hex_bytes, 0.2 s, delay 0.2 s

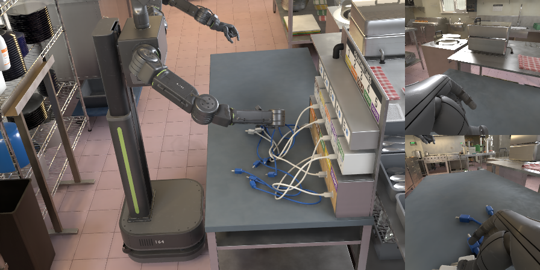R 151 1130 1759, -57 72 38, 56 0 83, 15, tips 12 20 105, 12 59 106, 6 36 63, -8 34 56, -18 33 50. L 80 949 2282, 41 76 -50, -78 0 -63, 17, tips 13 -19 104, 13 -60 105, 5 -37 62, -8 -34 56, -18 -33 50. Base. Camera 1178, -5 55 83, 100 9 0

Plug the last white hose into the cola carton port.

7F47EE80580780A7EBD02800800800800800800800800800800800800800800800800800800800800800C99800800800800800800800800800800800800800800800800800800
